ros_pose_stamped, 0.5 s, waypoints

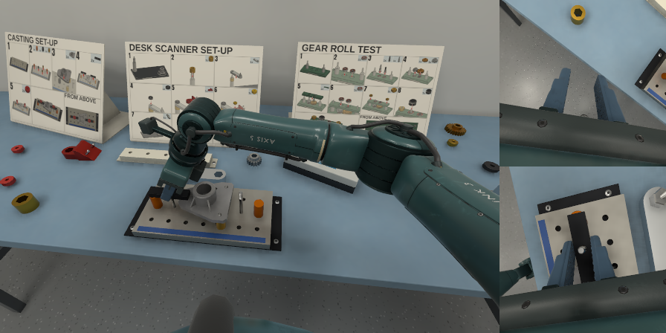R 494 122 80, 11 45 -89, 97 -23 0, 22. L 377 420 233, 49 10 -87, 20 -98 1, 32. Base. Camera 112 -10 481, 73 -9 -67, -12 -99 0
right_pose: {position: {x: 0.4942, y: 0.1217, z: 0.0804}, orientation: {x: -0.761, y: -0.603, z: -0.188, w: 0.147}}
right_gripper: {position: 0.0217}
left_pose: {position: {x: 0.3766, y: 0.4202, z: 0.2329}, orientation: {x: -0.961, y: -0.100, z: -0.256, w: 0.024}}
left_gripper: {position: 0.0325}
base: {forward: 0.0000, left: 0.0000, turn_left: 0.000}

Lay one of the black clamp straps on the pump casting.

right_pose: {position: {x: 0.4943, y: 0.1216, z: 0.0777}, orientation: {x: -0.761, y: -0.603, z: -0.189, w: 0.147}}
right_gripper: {position: 0.0337}
left_pose: {position: {x: 0.3764, y: 0.4200, z: 0.2333}, orientation: {x: -0.961, y: -0.100, z: -0.257, w: 0.024}}
base: {forward: -0.0001, left: 0.0000, turn_left: 0.000}
